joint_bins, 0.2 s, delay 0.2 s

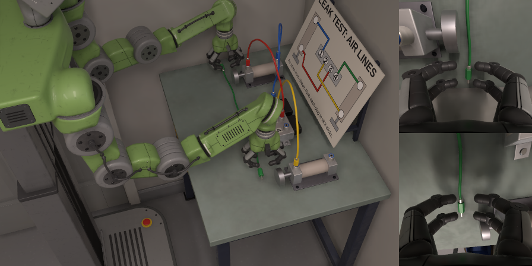R joints -6 9 46 56 57 -143 72, 572 -141 34, -1 0 -100, 99 -15 -1, 28, tips 19 -22 130, 18 22 131, -18 22 131, -18 -22 131. L joints 15 11 66 22 43 -123 25, 586 326 33, -1 -1 -100, -100 5 1, 28, tips 18 22 131, 18 -22 131, -18 -22 131, -18 22 131. Torso joints 724. Base. Camera 223 -1003 1316, 11 63 -77, 97 -25 -6

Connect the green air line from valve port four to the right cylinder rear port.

128 132 124 126 126 130 126 57 128 128 128 128 128 128 128 128 128 128 128 128 128 133 123 126 127 130 127 56 128 128 128 128 128 128 128 128 128 128 128 128 128 127 128 128
